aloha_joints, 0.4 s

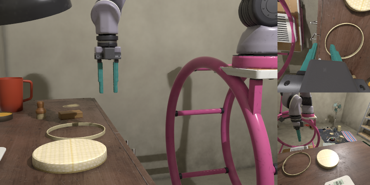R joints 104 38 0 116 -8 30 -111, 105 -584 150, 0 1 -100, 0 -100 -1, 35. Camera 1027 -731 275, -95 26 -15, 26 97 0
[1.806, 0.670, 0.004, 2.031, -0.133, 0.518, -1.935, 0.44]

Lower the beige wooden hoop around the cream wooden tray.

[1.873, 0.753, 0.011, 1.982, -0.134, 0.469, -1.972, 0.40]
